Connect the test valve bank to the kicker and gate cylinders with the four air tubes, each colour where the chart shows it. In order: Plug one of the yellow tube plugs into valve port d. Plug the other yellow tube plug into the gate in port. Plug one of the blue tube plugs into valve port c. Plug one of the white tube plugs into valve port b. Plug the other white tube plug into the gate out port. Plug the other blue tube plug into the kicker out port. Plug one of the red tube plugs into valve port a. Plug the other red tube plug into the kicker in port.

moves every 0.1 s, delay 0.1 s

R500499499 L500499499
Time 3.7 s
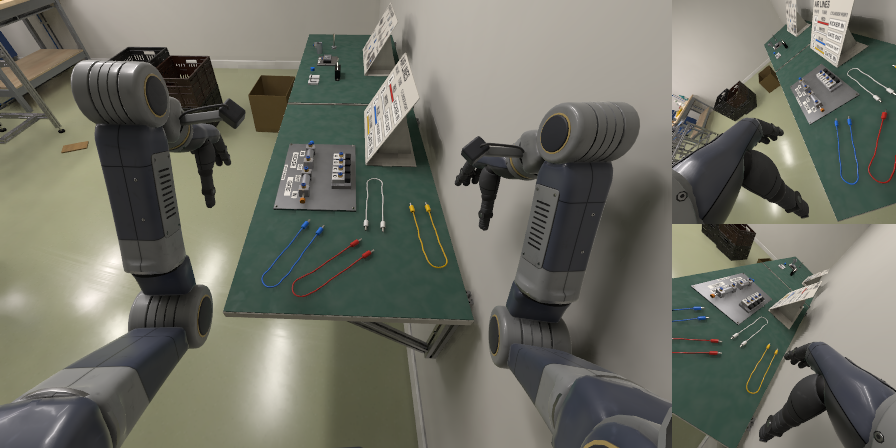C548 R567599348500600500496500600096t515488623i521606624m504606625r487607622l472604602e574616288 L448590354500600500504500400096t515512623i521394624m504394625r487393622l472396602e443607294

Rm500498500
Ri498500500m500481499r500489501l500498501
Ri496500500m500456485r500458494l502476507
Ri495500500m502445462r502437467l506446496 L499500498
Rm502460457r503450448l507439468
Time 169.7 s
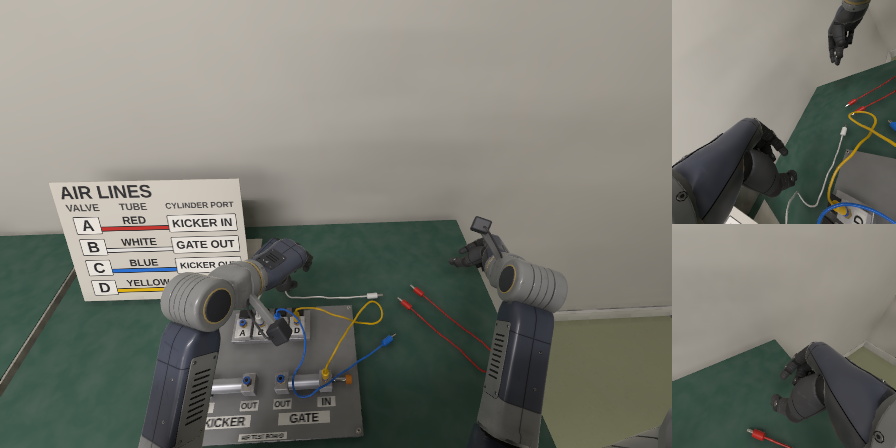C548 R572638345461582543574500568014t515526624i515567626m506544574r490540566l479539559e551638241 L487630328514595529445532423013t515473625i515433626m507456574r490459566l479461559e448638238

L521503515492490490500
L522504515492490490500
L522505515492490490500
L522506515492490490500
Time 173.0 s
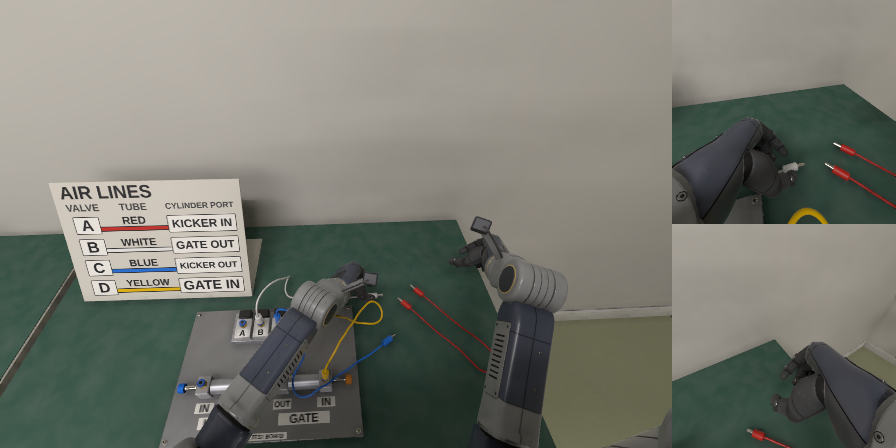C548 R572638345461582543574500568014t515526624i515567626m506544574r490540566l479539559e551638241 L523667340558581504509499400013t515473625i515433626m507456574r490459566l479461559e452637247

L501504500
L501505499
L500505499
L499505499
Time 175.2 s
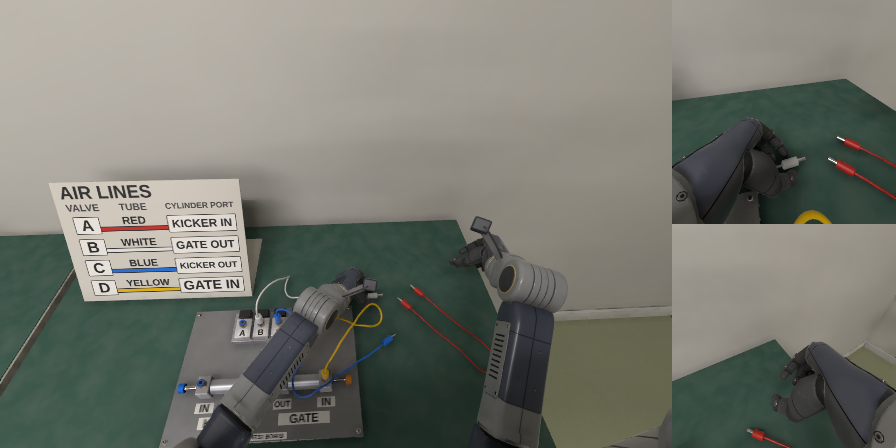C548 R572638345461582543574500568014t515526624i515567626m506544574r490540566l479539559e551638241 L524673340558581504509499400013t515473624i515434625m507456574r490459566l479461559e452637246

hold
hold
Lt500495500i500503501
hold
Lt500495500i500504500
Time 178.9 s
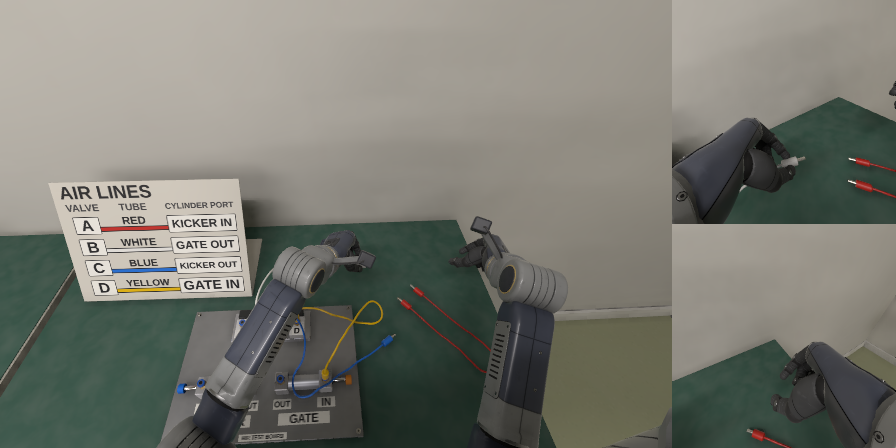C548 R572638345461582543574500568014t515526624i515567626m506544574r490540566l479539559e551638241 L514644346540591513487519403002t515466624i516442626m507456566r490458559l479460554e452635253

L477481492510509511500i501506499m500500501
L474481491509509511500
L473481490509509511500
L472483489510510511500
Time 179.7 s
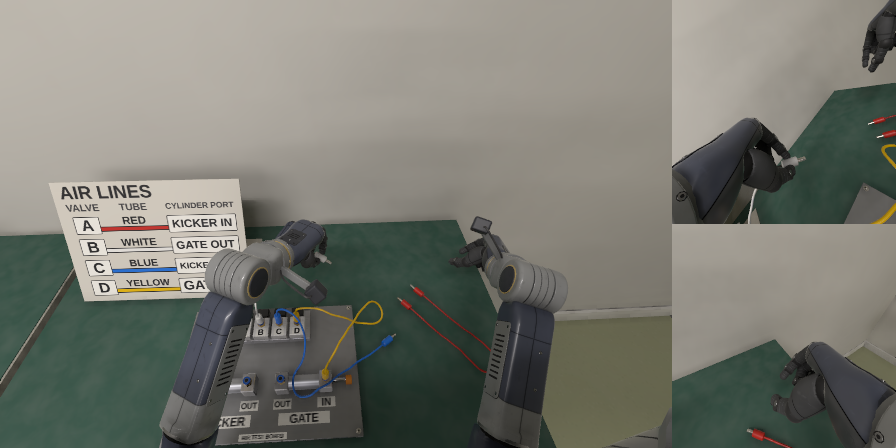C548 R572638345461582543574500568014t515526624i515567626m506544574r490540566l479539559e551638241 L491629339516593533453536420002t515465624i516441626m507456567r490458559l479460554e448637243

L480494486510509511500
L484497486510509511500
L486499485509509511500
L487501483509509511500
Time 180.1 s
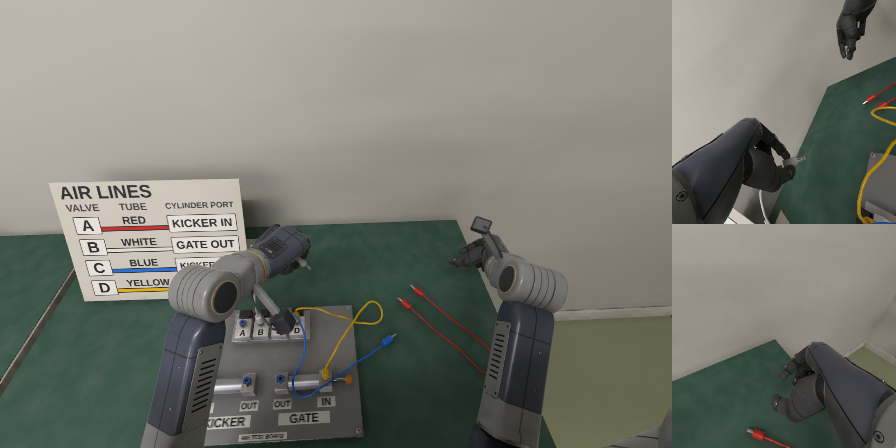C548 R572638345461582543574500568014t515526624i515567626m506544574r490540566l479539559e551638241 L483627333506589545436538433002t515465624i516441626m507456567r490458559l479460554e448638234

L488502481510509511500
L489503478510510511500
L490503475509510511500
L491504474509509511500
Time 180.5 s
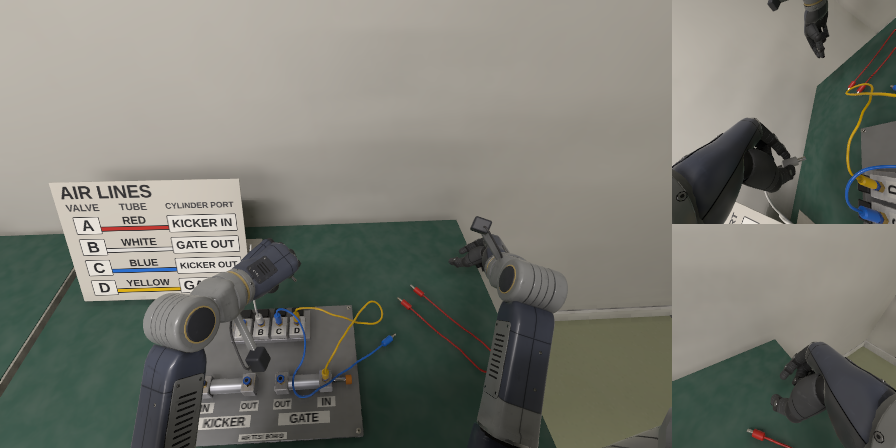C548 R572638345461582543574500568014t515526624i515567626m506544574r490540566l479539559e551638241 L477628325499582557422535449002t515465624i516441626m507456567r490458559l479460554e450637220

L492505473510509511500
L493506472510509511500
L495506471509509511500
L497506471509509511500
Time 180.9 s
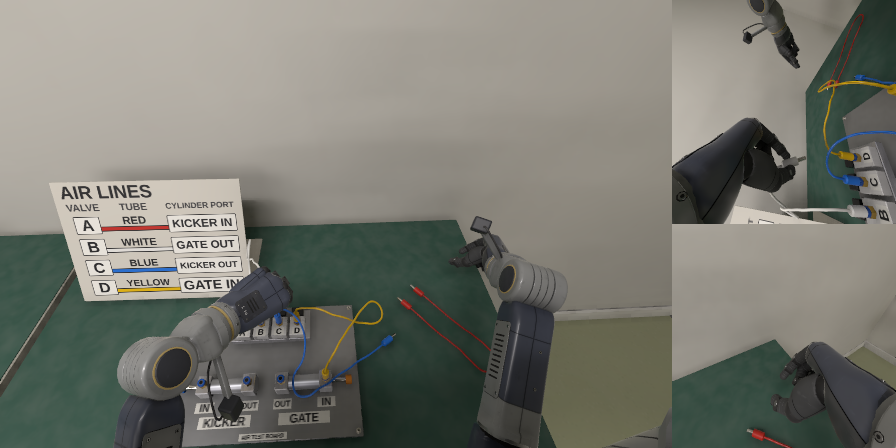C548 R572638345461582543574500568014t515526624i515567626m506544574r490540566l479539559e551638241 L474630314495572569411528465002t515465624i516441626m507456567r490458559l479460554e453630201

L498507472510510511500
L500508472509509510500e499471459
L502510472508507509500
L504514469507506507500
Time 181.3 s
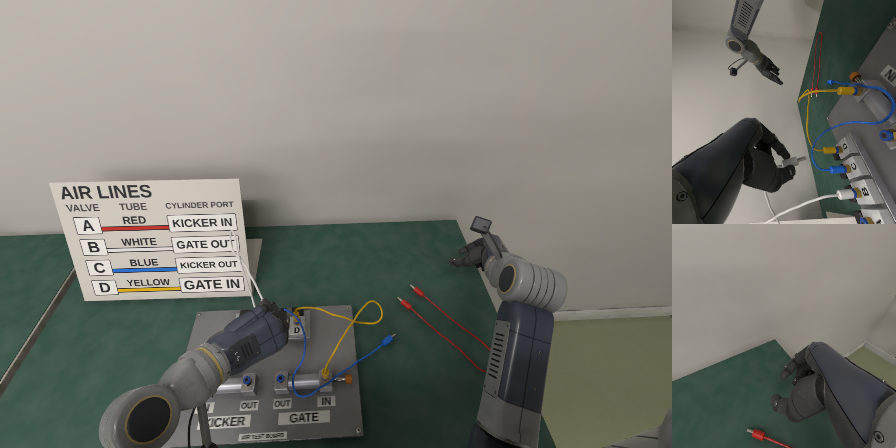C548 R572638345461582543574500568014t515526624i515567626m506544574r490540566l479539559e551638242 L474632302495561579404517480002t515465624i516441626m507456567r490458559l479460554e452617183

L505519467505506506500
L504524469505505506500e480462472
L503527474505504506500
L501527484504503505500
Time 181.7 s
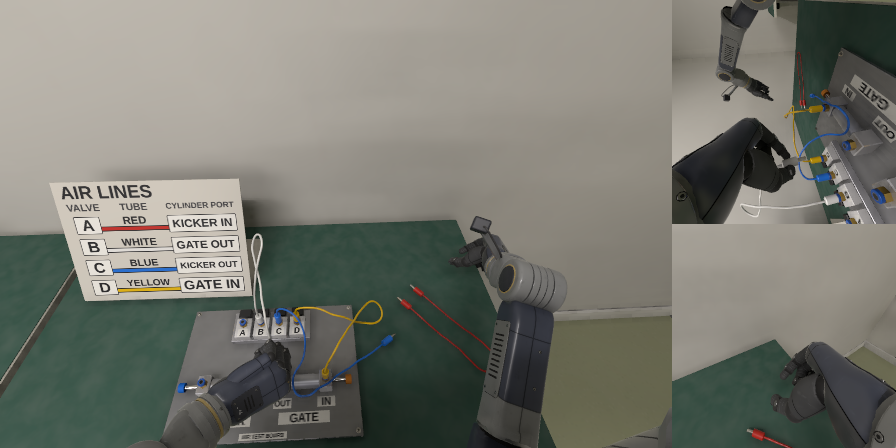C548 R572638345461582543574500568014t515526624i515567626m506544574r490540566l479539559e551638242 L475641290496554584401509489002t515465624i516442626m507456567r490458559l479460554e443601170

L500525493503503504500
L500520498503503503500
L500514500502502502500
L500507500
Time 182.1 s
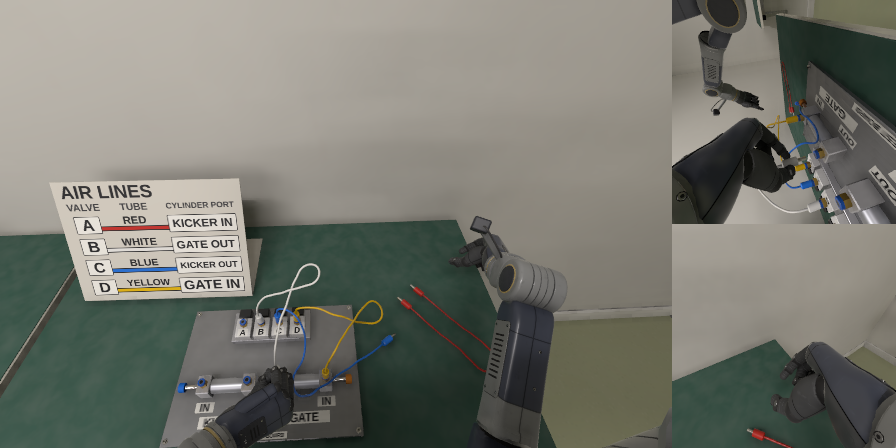C548 R572638345461582543574500568014t515526624i515567626m506544574r490540566l479539559e551638242 L476651287497550587400505494002t515465624i516442626m507456567r490458559l479460554e440602171

L500502499
hold
hold
hold
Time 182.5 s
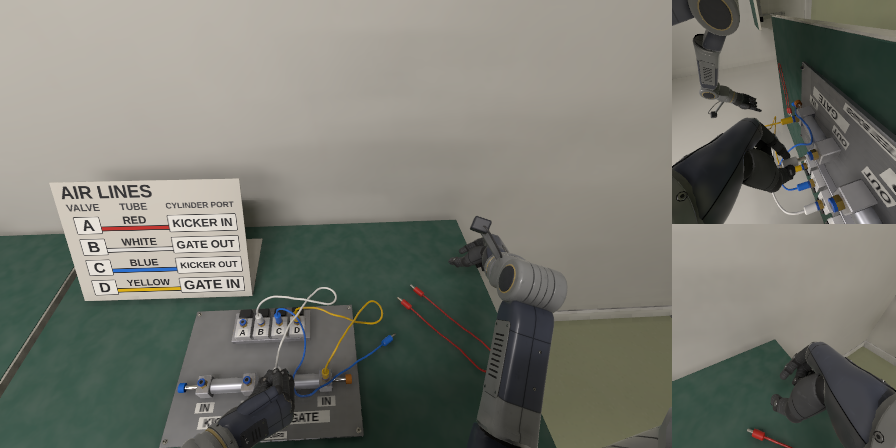C548 R572638345461582543574500568014t515526624i515567626m506544574r490540566l479539559e551638242 L476652287497550587400504494002t515465624i516442626m507456567r490458559l479460554e440602171

hold
hold
L501500499
hold
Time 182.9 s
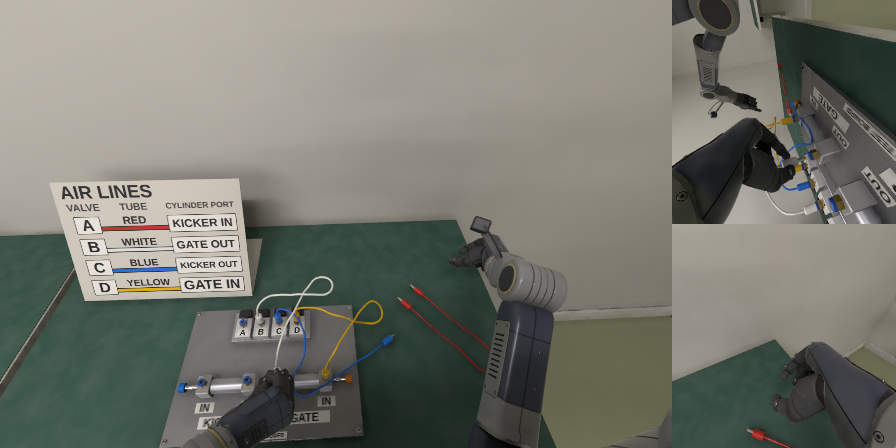C548 R572638345461582543574500568014t515526624i515567626m506544574r490540566l479539559e551638242 L476652287497550587400504494002t515465624i516442626m507456567r490458559l479460554e440602171

hold
hold
hold
hold
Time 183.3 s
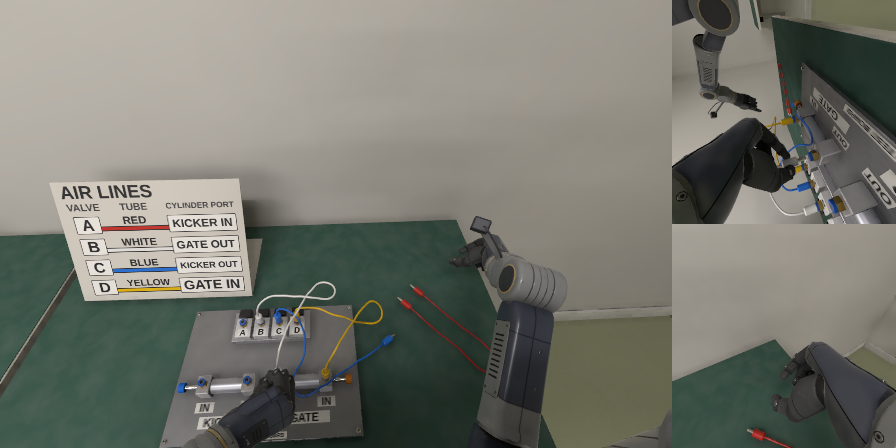C548 R572638345461582543574500568014t515526624i515567626m506544574r490540566l479539559e551638242 L476652287497550587400504494002t515465624i516442626m507456567r490458559l479460554e440602171

hold
Lt502495499
hold
hold
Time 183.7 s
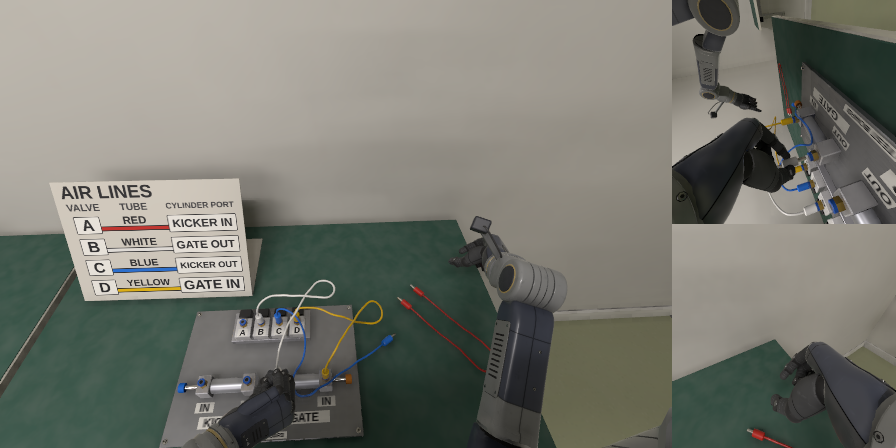C548 R572638345461582543574500568014t515526624i515567626m506544574r490540566l479539559e551638242 L476652287497550587400504494002t516466624i516442626m507456567r490458559l479460554e440602171

hold
hold
Lt500495499r500500501
Lm500500501
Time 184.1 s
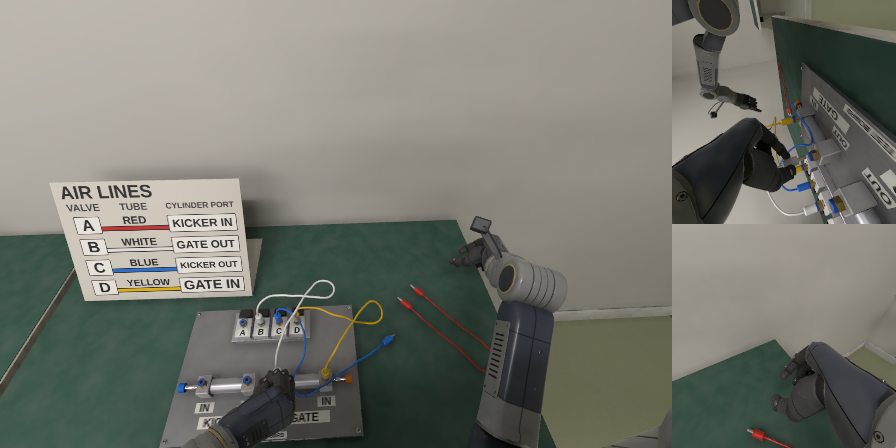C548 R572638345461582543574500568014t515526624i515567626m506544574r490540566l479539559e551638242 L476652287497550587400504494002t517466625i516442626m507456567r490458559l479460554e440602171

Ll500500501
L499500500501503500500
L498500499502507499500
L497501499502510499500
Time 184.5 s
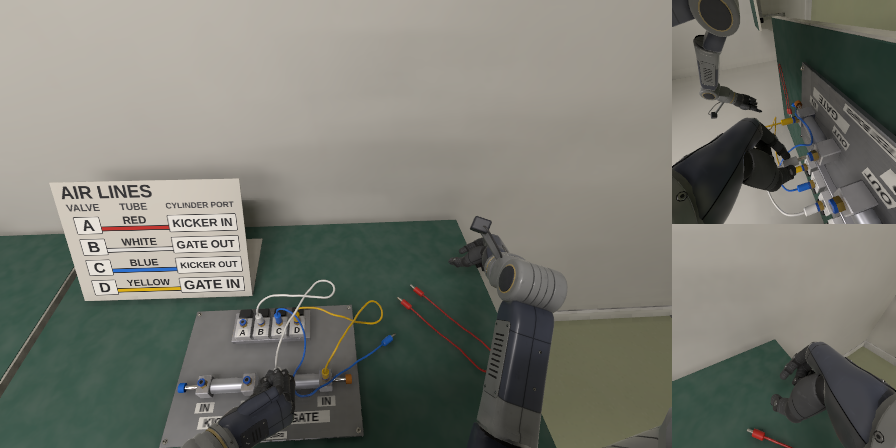C548 R572638345461582543574500568014t515526624i515567626m506544574r490540566l479539559e551638242 L476652287500549587400504497002t516466625i516442626m507456568r490458560l479460555e439603172

L497501499502510499500
L498501499502510499500
L498501499502510499500
L499501499502507500500
